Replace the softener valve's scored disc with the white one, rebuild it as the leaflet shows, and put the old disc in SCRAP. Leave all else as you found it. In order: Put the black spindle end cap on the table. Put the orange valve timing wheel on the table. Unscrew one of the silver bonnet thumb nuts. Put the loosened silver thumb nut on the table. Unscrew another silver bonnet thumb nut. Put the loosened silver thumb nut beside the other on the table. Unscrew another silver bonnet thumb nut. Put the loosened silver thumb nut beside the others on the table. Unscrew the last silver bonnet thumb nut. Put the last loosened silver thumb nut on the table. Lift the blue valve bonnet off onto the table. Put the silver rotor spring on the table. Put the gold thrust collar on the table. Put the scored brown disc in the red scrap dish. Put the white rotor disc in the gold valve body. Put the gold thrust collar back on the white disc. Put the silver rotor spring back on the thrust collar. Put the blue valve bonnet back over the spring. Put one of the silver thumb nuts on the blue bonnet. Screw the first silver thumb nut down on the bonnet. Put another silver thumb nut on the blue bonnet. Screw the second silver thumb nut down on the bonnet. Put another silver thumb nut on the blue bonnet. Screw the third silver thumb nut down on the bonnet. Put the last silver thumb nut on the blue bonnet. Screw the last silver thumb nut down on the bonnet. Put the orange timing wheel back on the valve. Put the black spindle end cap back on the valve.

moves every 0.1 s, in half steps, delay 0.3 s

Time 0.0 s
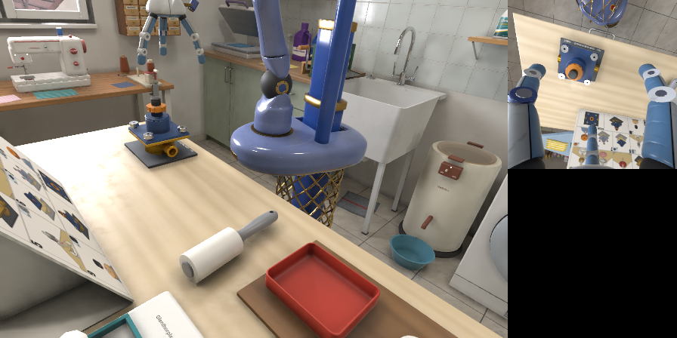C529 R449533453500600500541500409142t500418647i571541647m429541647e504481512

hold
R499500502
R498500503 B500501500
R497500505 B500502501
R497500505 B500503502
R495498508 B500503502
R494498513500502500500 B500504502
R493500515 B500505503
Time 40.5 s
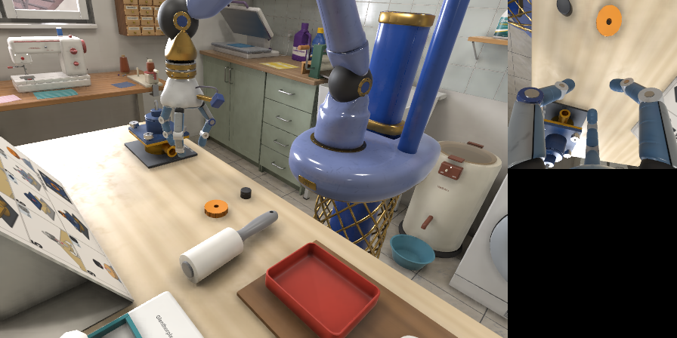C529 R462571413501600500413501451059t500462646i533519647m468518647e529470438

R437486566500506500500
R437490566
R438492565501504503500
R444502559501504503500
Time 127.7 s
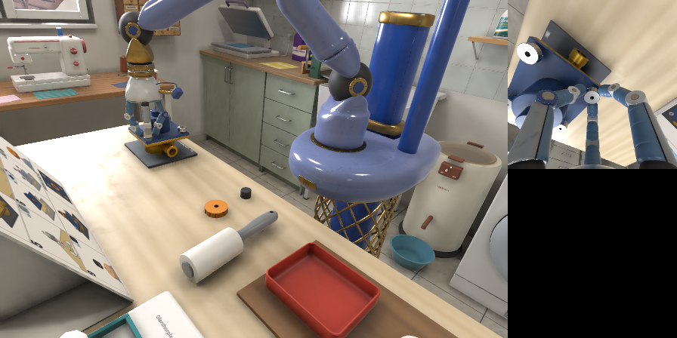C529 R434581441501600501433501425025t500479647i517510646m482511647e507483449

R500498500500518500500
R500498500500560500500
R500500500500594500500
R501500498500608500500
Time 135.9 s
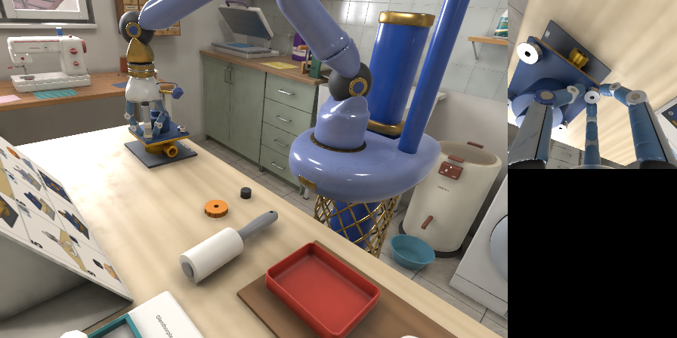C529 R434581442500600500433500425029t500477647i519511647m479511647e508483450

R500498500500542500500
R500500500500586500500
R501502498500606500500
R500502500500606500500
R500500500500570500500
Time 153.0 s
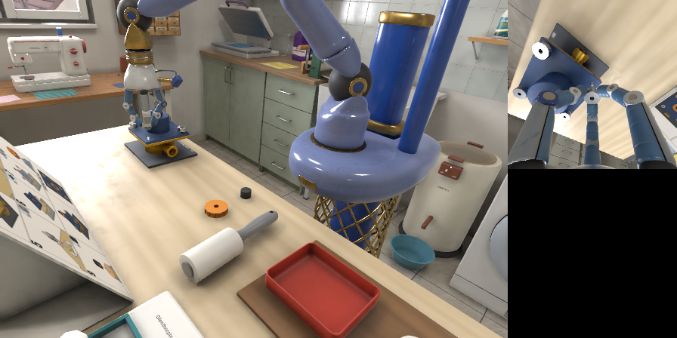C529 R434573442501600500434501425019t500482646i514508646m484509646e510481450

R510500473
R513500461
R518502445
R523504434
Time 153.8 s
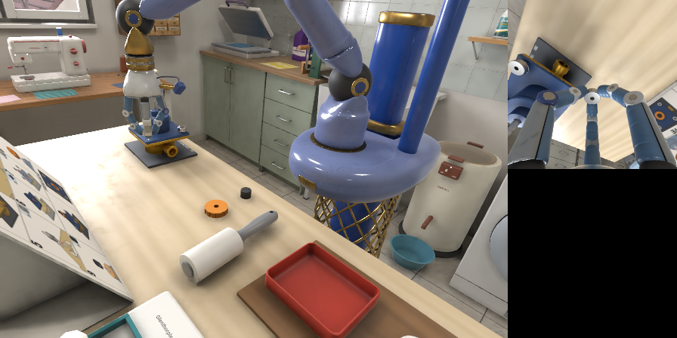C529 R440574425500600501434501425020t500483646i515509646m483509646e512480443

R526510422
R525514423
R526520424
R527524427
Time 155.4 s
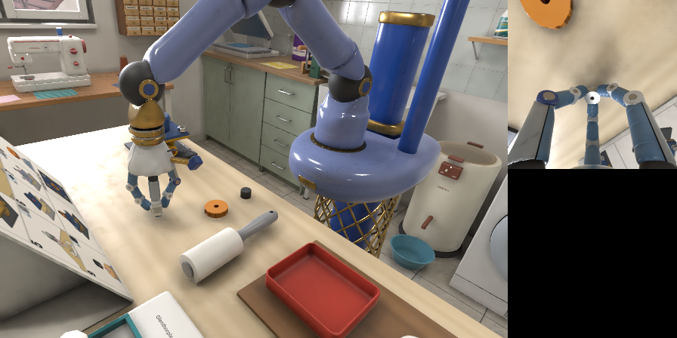C529 R454597383501600500434501425020t500483646i515508647m484510646e511490421

hold
R500500500
R500502500
R500504500
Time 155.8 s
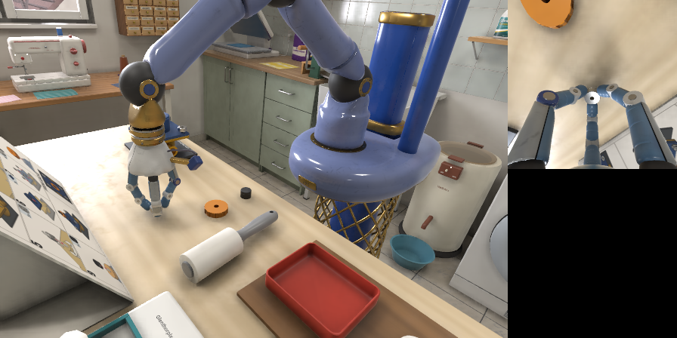C529 R454597383501600500434501425019t500482646i515508647m484509646e511490421

hold
R500502500
R500502500
R500504500
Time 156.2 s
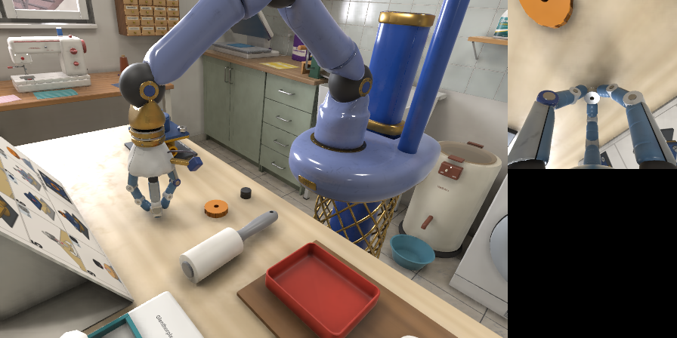C529 R454597383501600500434501425019t500482646i515508647m484509646e511491421

R500504500
hold
R500502500
R500504500
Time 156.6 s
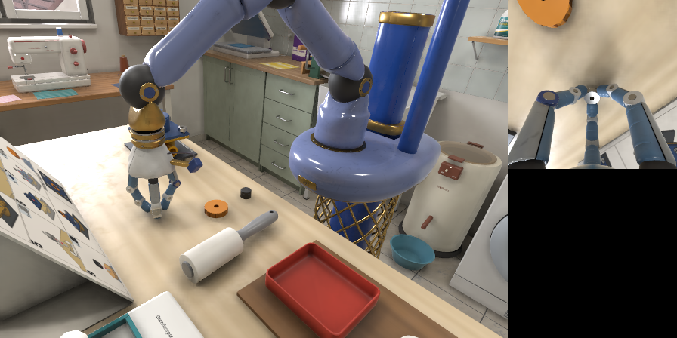C529 R454598383501600500434501425019t500482646i515508647m484509646e510491421

hold
R500500500t500509496m510493495
Ri490494495m511492494
hold
hold
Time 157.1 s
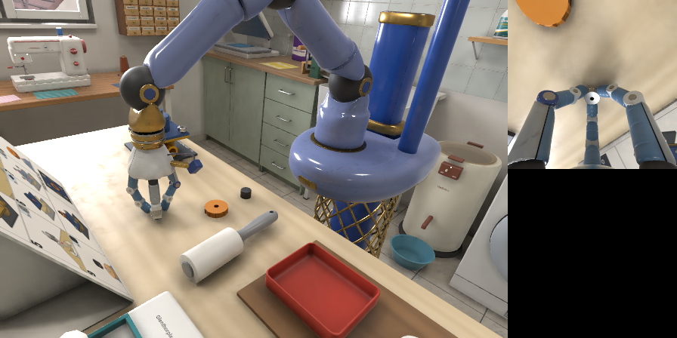C529 R454598382501600500434501425019t500482646i515508646m484509646e510491421

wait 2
Rt500507497i492496497m508494496
Rt500502499i497499499m503498499
Rt500499500i501500500m499500500
Rt500499500i501500500m499501500
Rt500498500i502501500m498501500
Rt500498500m498501500
Rt500494500i506504500m495503500
hold
Rm498502500
hold
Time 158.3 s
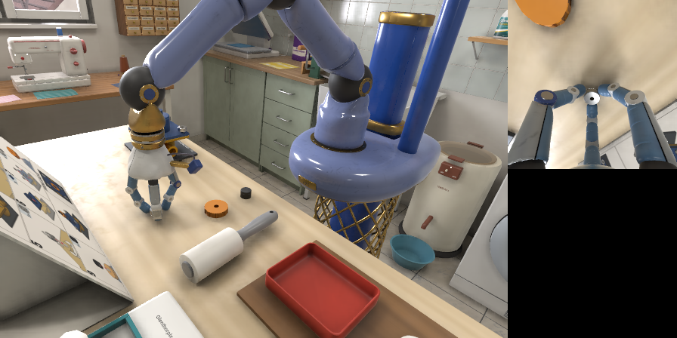C529 R454599382501600500434501425027t500478647i518510647m480511646e510491421

hold
hold
R502494501
R502488501
R500480500500502500500
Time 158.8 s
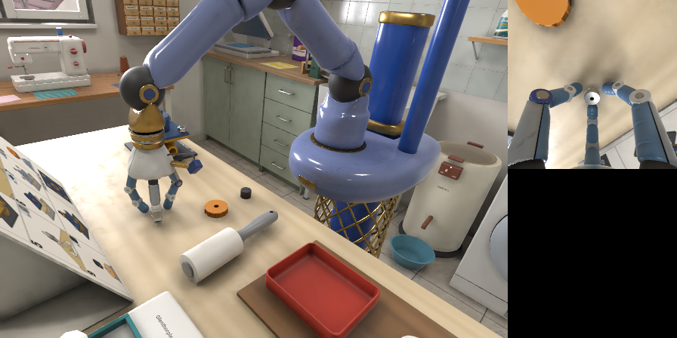C529 R454599382501600500434501425035t500474647i522513647m478513646e510491421

R500470500
R500460500500502500500
R499450502500502500500
R494440510500504500500
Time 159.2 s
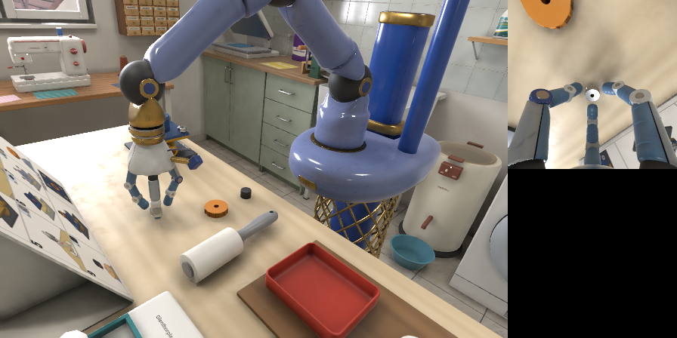C529 R454594382500600500433500426035t500474647i522513647m478513646e512489422

R491436522500504500500
R482438540500504500500
R475444555501504498500
R470450566501506498500
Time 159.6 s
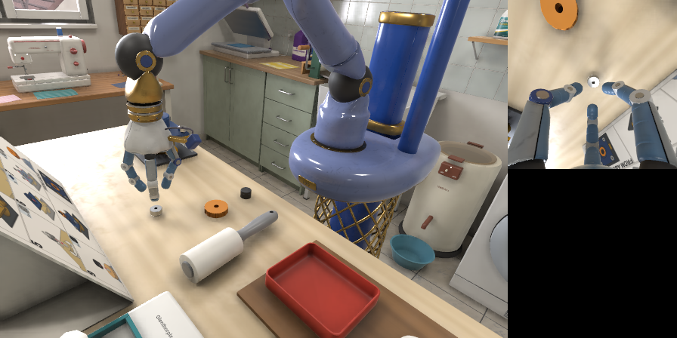C529 R453582385500600500431500428035t500474647i522513647m478513646e515484425

R468456570500506500500
R468458572500506500500
R467460574
R465462575501504498500
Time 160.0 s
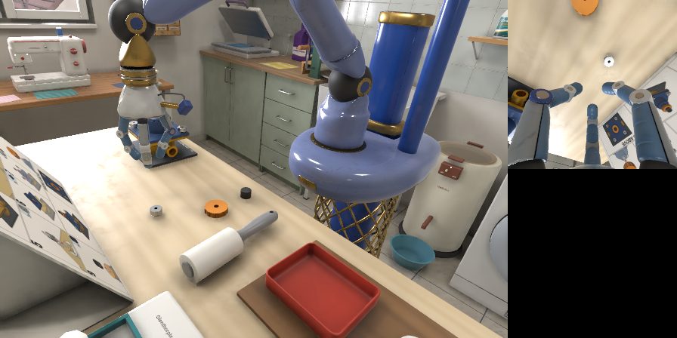C529 R447571398500600500428500430035t500474647i522513647m478513646e516480432

R464464576502506501500
R464470576502506501500
R465474577500506500500
R463480578500506500500
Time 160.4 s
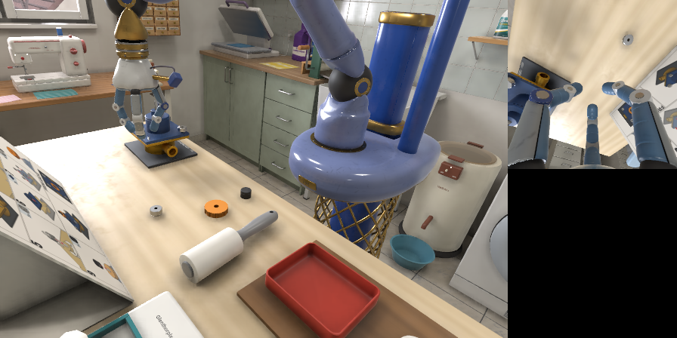C529 R440563414500600500426500433035t500474647i522513647m478513646e515479439

R463484581
R463488581500504500500
R460492581500506500500
R462496582502506501500
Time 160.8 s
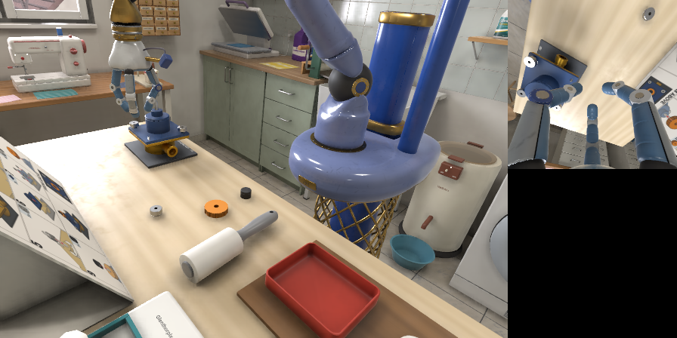C529 R432558431500600500424500436035t500474647i522513647m478513646e511480445

R463498581502506501500
R464500579
R465508575500504500500
R473530554500506500500
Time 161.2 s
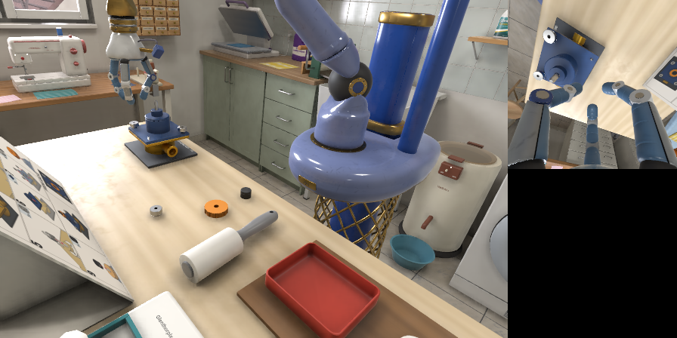C529 R423557451501600500421500439035t500474647i522513647m478513646e505485452

R486554529
R495558508502504501500
R499554502
R500542500
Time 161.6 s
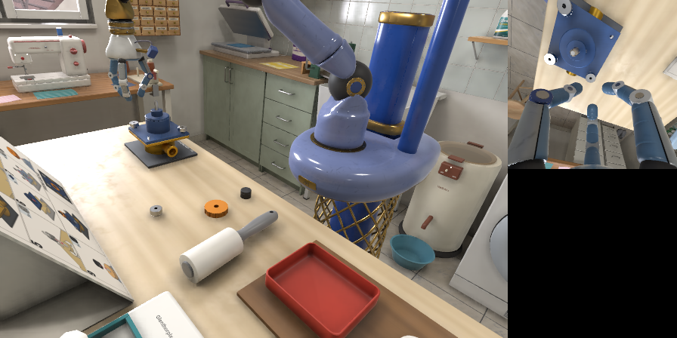C529 R419563461501600500419501441035t500474647i522513647m478513646e499492457

R500534500499502502500
R501522498
R500514500
hold
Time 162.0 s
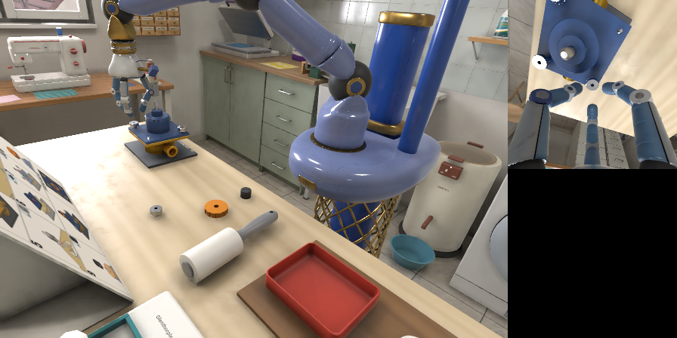C529 R418573461501600500418501443035t500474647i522513647m478513646e498494457

hold
hold
hold
hold
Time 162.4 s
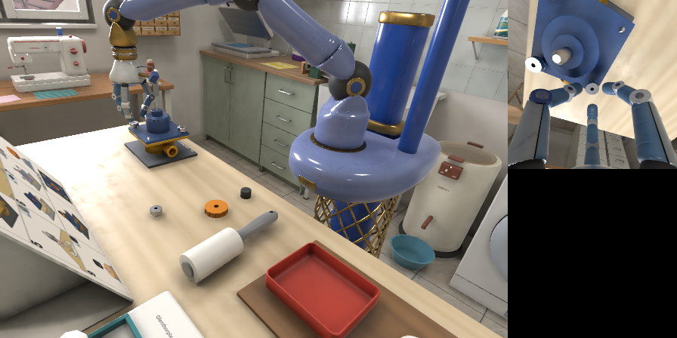C529 R418575461500600500418500443035t500474647i522513647m478513646e498494457

R501506498500502500500
R501514498500504500500
R500520500501506498500
R500522500500506500500
R500520500502504501500
R502516501502504501500
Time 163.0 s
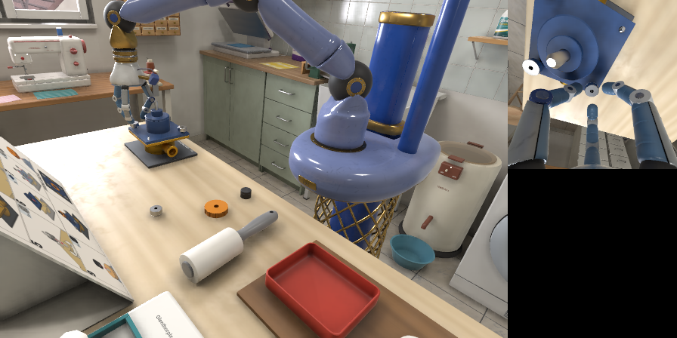C529 R418578461501600500416501446035t500474647i522513647m478513646e497495457

R502510501
R500504500
hold
hold
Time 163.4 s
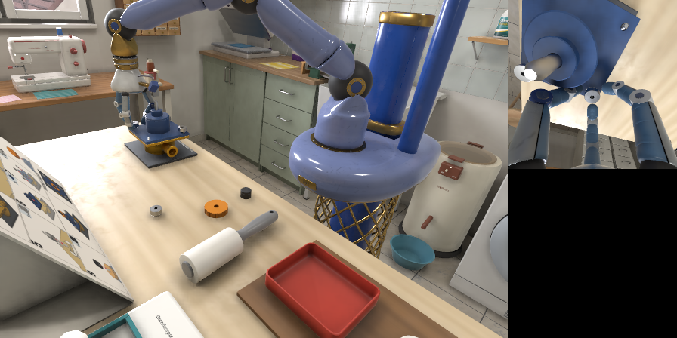C529 R419581461500600501415501448035t500474647i522513647m478513646e497495456

Rt500505500i495497500m503498501
hold
Rt500505500i495497500m504498500
Rt500505500i495497500m505497500
Rt500505500i495497500m505497500
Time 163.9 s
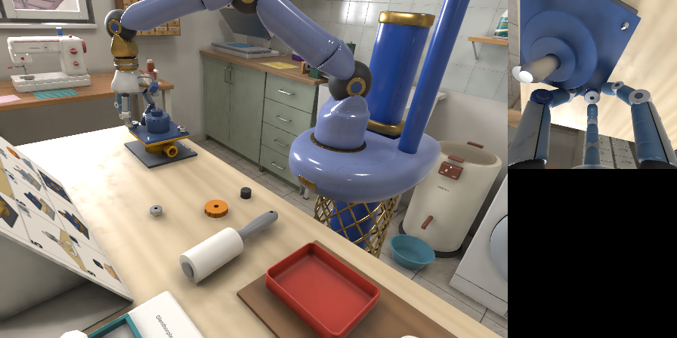C529 R419581461500600501415501448029t500478647i519511647m480512647e497495456

Rt500505500i495497500m505497500
Rt500503499i495497498m504497498
Rt500508496i488493493m511493494
Rt500514493i481489488m518489489
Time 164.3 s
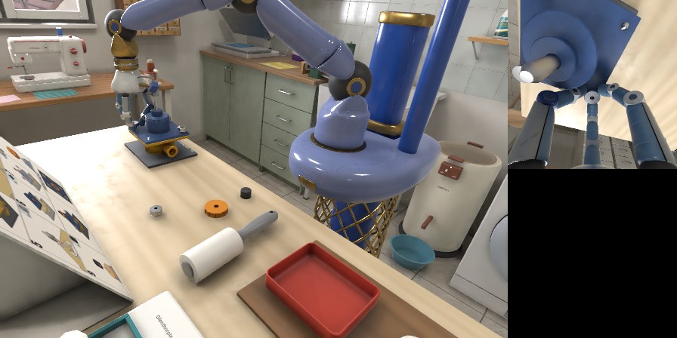C529 R419581461500600501415501448021t500482647i516509648m483510648e497495456

Rt500515492i480489487m519489488
hold
hold
R500498500500496500500
R500498500500492500500i481491489
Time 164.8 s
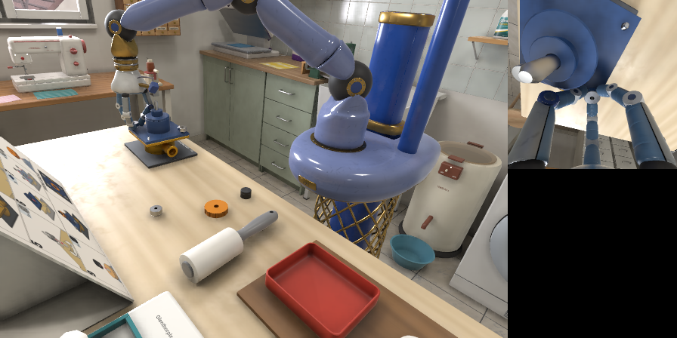C529 R419581461500600501415501448018t500483646i515507647m484509646e497496456

R500498500500492500500
R499498502500492500500
R499498502500488500500
R499498502500486500500
